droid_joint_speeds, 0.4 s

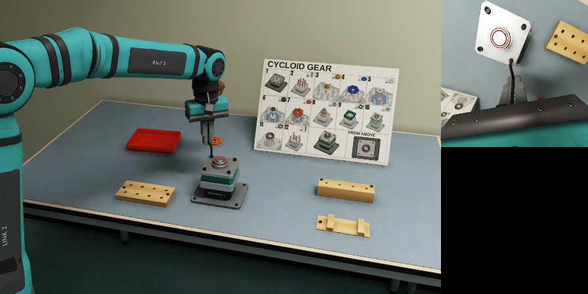R joints 32 6 101 0 72 -60, 610 -346 135, 0 0 -100, -47 88 0, 4. Camera -499 -557 749, 86 14 -49, 15 -99 -1

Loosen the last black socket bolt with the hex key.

[-0.01, -0.04, 0.05, -0.01, -0.02, -0.69, 1.00]
